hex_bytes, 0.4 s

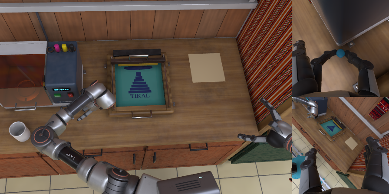R 453 990 381, -45 58 68, 58 -40 71, 126, tips 0 -75 145, 23 74 147, 0 74 147, -23 74 147. L -231 1519 658, -54 81 24, 49 7 87, 16, tips 0 18 144, 23 -92 138, 0 -15 146, -23 -92 138. Base. Camera 1561, 6 90 42, 100 -6 0

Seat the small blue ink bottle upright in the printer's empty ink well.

8008008008008008000008008008008008008008008008008008008008127E65D7800800800FE280080080080086283B80080080080086283B800800800
